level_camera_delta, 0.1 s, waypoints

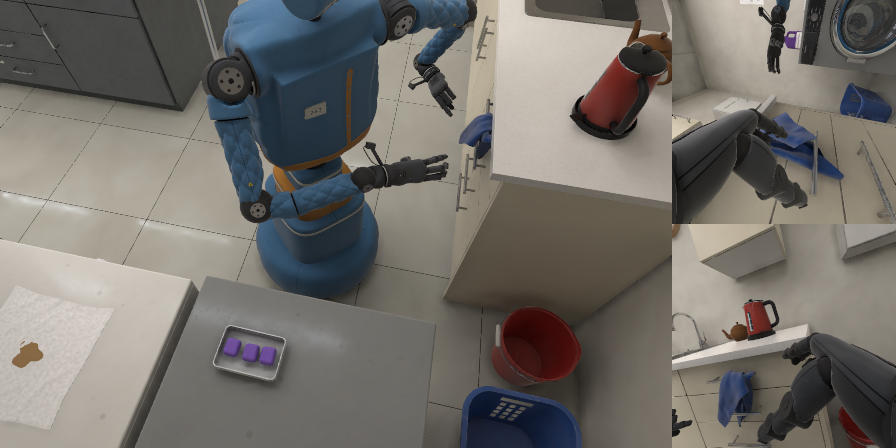R 261 1010 852, 54 48 69, 84 -38 -39, 96, tips 16 -11 122, 29 103 125, 6 105 124, -18 105 121. L 422 1163 1230, 67 54 -52, 20 54 82, 54, tips 17 1 124, 28 -95 127, 6 -43 74, -13 -40 67. Camera 1888, -1 85 53, 100 1 0

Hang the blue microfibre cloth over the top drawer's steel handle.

R500500500500500500500t500500500i500502499m500500500r500500500 L503501497490496517502t500500499i500498498m500500500r500500501
